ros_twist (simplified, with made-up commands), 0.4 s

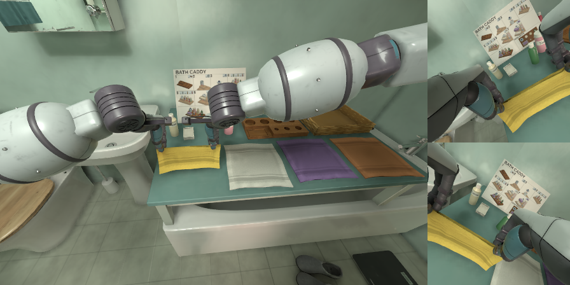R 684 -50 132, 2 0 -100, 100 -1 2, 0, tips 22 45 153, 29 64 155, 7 62 153. L 687 147 133, 2 0 -100, -100 1 -2, 0, tips 21 -45 153, 28 -65 155, 6 -64 154. Base. Head -6 41. Camera 239 -8 527, 75 -7 -66, -10 -100 0

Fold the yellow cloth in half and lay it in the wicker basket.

right_twist: {linear: {x: 0.001, y: 0.000, z: 0.007}, angular: {x: 0.00, y: 0.00, z: 0.00}}
right_gripper: {position: 0.000}
right_thumb: {thumb_x: 0.000, thumb_y: 0.000, thumb_z: 0.000}
right_index: {index_x: 0.000, index_y: 0.000, index_z: 0.000}
right_middle: {middle_x: 0.000, middle_y: 0.000, middle_z: 0.000}
left_twist: {linear: {x: -0.001, y: 0.000, z: 0.007}, angular: {x: 0.00, y: 0.00, z: 0.00}}
left_gripper: {position: 0.000}
left_thumb: {thumb_x: 0.000, thumb_y: 0.000, thumb_z: 0.000}
left_index: {index_x: 0.000, index_y: 0.000, index_z: 0.000}
left_middle: {middle_x: 0.000, middle_y: 0.000, middle_z: 0.000}
cmd_vel: {linear: {x: 0.000, y: 0.000}, angular: {z: 0.000}}
head: {pan: 0.00, tilt: 0.00}
